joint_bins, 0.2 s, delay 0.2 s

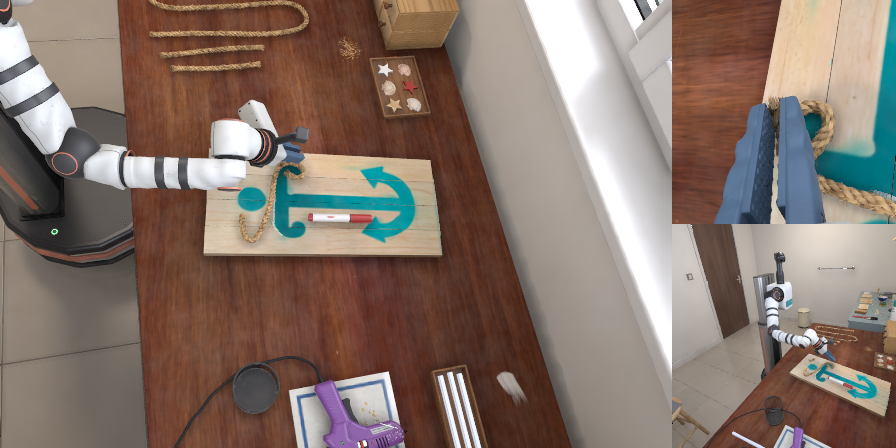R joints 19 39 73 -124 57 -29, 565 -311 72, 66 17 -73, 23 -97 -1, 9. Torso joints 717. Camera 386 -831 1065, 22 33 -92, 97 -19 16

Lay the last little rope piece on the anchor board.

151 117 87 116 112 122 18 128
